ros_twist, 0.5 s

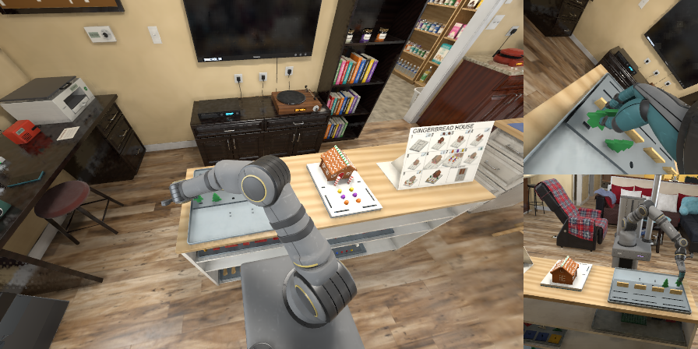R 481 348 925, 4 1 -100, 100 0 4, 2, tips 13 32 104, 19 47 105, 6 46 106. Base. Camera 16 146 1555, 64 -11 -76, -17 -98 0

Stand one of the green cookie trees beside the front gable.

twist: {linear: {x: -0.029, y: -0.061, z: 0.027}, angular: {x: 0.00, y: 0.00, z: 0.00}}
gripper: {position: 0.000}
thumb: {thumb_x: 0.000, thumb_y: 0.000, thumb_z: 0.000}
index: {index_x: 0.000, index_y: 0.000, index_z: 0.000}
middle: {middle_x: 0.000, middle_y: 0.000, middle_z: 0.000}
cmd_vel: {linear: {x: 0.000, y: 0.000}, angular: {z: 0.000}}
